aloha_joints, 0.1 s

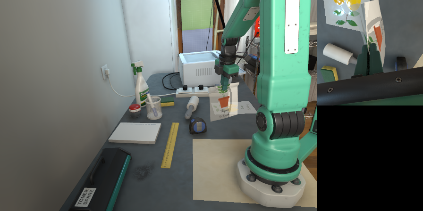R joints 34 7 118 44 76, 338 -226 165, 15 -10 -98, -93 33 -18, 2. Camera -189 483 490, 76 -50 -42, -58 -81 -9
[0.590, 0.127, 2.059, 0.770, 1.324, 0.02]

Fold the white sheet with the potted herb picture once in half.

[0.569, 0.128, 2.087, 0.691, 1.523, 0.03]
